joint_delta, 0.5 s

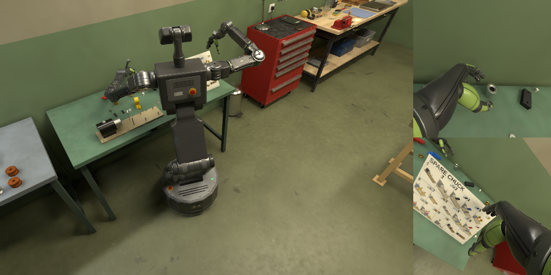R joints 94 81 -61 116 100 -81 8, 405 -318 1193, 0 0 -100, 87 50 1, 96, tips 15 -12 123, 21 106 124, 4 106 125, -13 107 122, -28 104 102. L joints 42 45 -42 76 55 -27 68, 671 281 958, 43 -69 -58, -85 -52 -2, 64, tips 15 -7 125, 24 -87 125, 6 -87 125, -10 -40 66, -21 -39 60. Torso joints 473. Base. Camera -1227 185 1980, 68 -19 -71, -27 -96 0

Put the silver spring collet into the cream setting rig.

R500501500501501500500500t500500500i500500500m500500500r500500500l500500500 L478409543398408571564499t500500500i500500499r500500500l500500500
